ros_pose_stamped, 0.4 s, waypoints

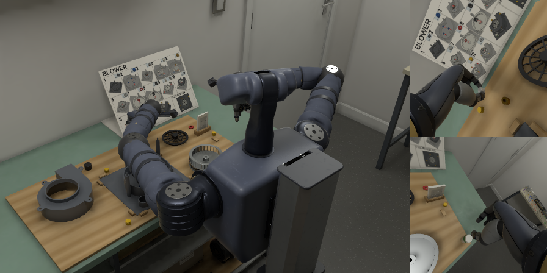R 472 -333 183, 0 1 -100, 56 -83 -1, 12, tips 15 27 124, 15 66 125, 6 44 74, -10 40 66, -22 39 59. L 754 -46 65, 20 21 -96, -94 32 -12, 3, tips 15 -34 124, 16 -60 126, 6 -44 64, -10 -42 58, -22 -41 52. Base. Camera -538 649 1050, 64 -52 -57, -62 -79 2
right_pose: {position: {x: 0.4722, y: -0.3330, z: 0.1832}, orientation: {x: -0.956, y: -0.294, z: -0.001, w: 0.003}}
right_gripper: {position: 0.0123}
right_thumb: {thumb_x: 0.0148, thumb_y: 0.0275, thumb_z: 0.1243}
right_index: {index_x: 0.0150, index_y: 0.0659, index_z: 0.1250}
right_middle: {middle_x: 0.0062, middle_y: 0.0438, middle_z: 0.0741}
right_ring: {ring_x: -0.0099, ring_y: 0.0400, ring_z: 0.0659}
right_little: {little_x: -0.0216, little_y: 0.0391, little_z: 0.0593}
left_pose: {position: {x: 0.7543, y: -0.0461, z: 0.0651}, orientation: {x: -0.584, y: 0.799, z: 0.027, w: 0.142}}
left_gripper: {position: 0.0033}
left_thumb: {thumb_x: 0.0148, thumb_y: -0.0339, thumb_z: 0.1241}
left_index: {index_x: 0.0155, index_y: -0.0601, index_z: 0.1256}
left_middle: {middle_x: 0.0061, middle_y: -0.0443, middle_z: 0.0638}
left_ring: {ring_x: -0.0100, ring_y: -0.0417, ring_z: 0.0575}
left_little: {little_x: -0.0217, little_y: -0.0411, little_z: 0.0518}
base: {forward: 0.0000, left: 0.0000, turn_left: 0.000}

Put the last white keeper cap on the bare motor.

right_pose: {position: {x: 0.4720, y: -0.3328, z: 0.1834}, orientation: {x: -0.956, y: -0.294, z: -0.001, w: 0.003}}
right_gripper: {position: 0.0122}
right_thumb: {thumb_x: 0.0146, thumb_y: 0.0279, thumb_z: 0.1241}
right_index: {index_x: 0.0148, index_y: 0.0663, index_z: 0.1250}
right_middle: {middle_x: 0.0061, middle_y: 0.0437, middle_z: 0.0736}
right_ring: {ring_x: -0.0099, ring_y: 0.0400, ring_z: 0.0660}
right_little: {little_x: -0.0214, little_y: 0.0392, little_z: 0.0588}
left_pose: {position: {x: 0.6869, y: -0.0092, z: 0.1098}, orientation: {x: -0.679, y: 0.720, z: 0.045, w: 0.138}}
left_gripper: {position: 0.0000}
left_thumb: {thumb_x: 0.0159, thumb_y: -0.0405, thumb_z: 0.1221}
left_index: {index_x: 0.0167, index_y: -0.0541, index_z: 0.1236}
left_middle: {middle_x: 0.0061, middle_y: -0.0443, middle_z: 0.0664}
left_ring: {ring_x: -0.0105, ring_y: -0.0422, ring_z: 0.0582}
left_little: {little_x: -0.0216, little_y: -0.0408, little_z: 0.0534}
